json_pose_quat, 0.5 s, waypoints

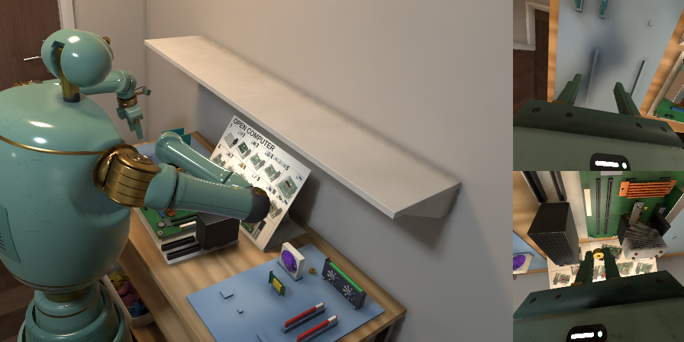R 389 -111 158, 47 -4 -88, 8 100 0, 19. L 487 325 147, 20 -4 -98, -23 -97 0, 60. Base. Camera -404 -942 964, 68 51 -53, 66 -75 11
{"right": {"position": [0.389, -0.111, 0.158], "rotation": [0.241, 0.036, 0.970, -0.011], "gripper": 0.019}, "left": {"position": [0.487, 0.325, 0.147], "rotation": [0.010, 0.988, -0.113, 0.102], "gripper": 0.060}, "base": [0.000, 0.000, 0.000]}

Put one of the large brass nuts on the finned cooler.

{"right": {"position": [0.388, -0.017, 0.127], "rotation": [0.242, -0.070, 0.968, 0.021], "gripper": 0.000}}
